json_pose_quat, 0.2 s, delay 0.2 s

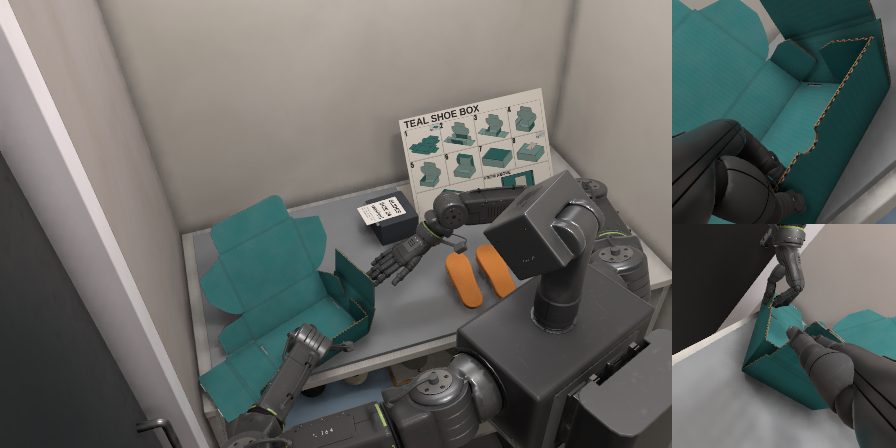R 481 -51 112, 4 14 -99, 24 96 15, 25, tips 47 87 63, 22 121 81, 4 129 85, -15 122 82, -33 103 72. L 467 222 69, 4 -2 -100, -93 36 -5, 0, tips 14 -33 104, 18 -44 106, 2 -39 104, -10 -35 100, -23 -39 92. Base. Camera -301 579 1203, 64 -38 -67, -57 -81 -9
{"right": {"position": [0.481, -0.051, 0.112], "rotation": [0.009, 0.124, 0.990, 0.072], "gripper": 0.025, "thumb": [0.047, 0.087, 0.063], "index": [0.022, 0.121, 0.081], "middle": [0.004, 0.129, 0.085], "ring": [-0.015, 0.122, 0.082], "little": [-0.033, 0.103, 0.072]}, "left": {"position": [0.467, 0.222, 0.069], "rotation": [0.013, -0.564, 0.825, -0.020], "gripper": 0.000, "thumb": [0.014, -0.033, 0.104], "index": [0.018, -0.044, 0.106], "middle": [0.002, -0.039, 0.104], "ring": [-0.010, -0.035, 0.100], "little": [-0.023, -0.039, 0.092]}, "base": [0.000, 0.000, 0.000]}

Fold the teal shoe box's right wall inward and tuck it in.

{"right": {"position": [0.485, -0.044, 0.116], "rotation": [0.009, 0.114, 0.991, 0.073], "middle": [0.004, 0.130, 0.084], "little": [-0.033, 0.103, 0.071]}, "left": {"position": [0.468, 0.223, 0.064], "rotation": [0.012, -0.562, 0.827, -0.017], "thumb": [0.010, -0.065, 0.085], "index": [0.015, -0.018, 0.092], "middle": [0.004, -0.032, 0.100], "little": [-0.022, -0.040, 0.091]}}
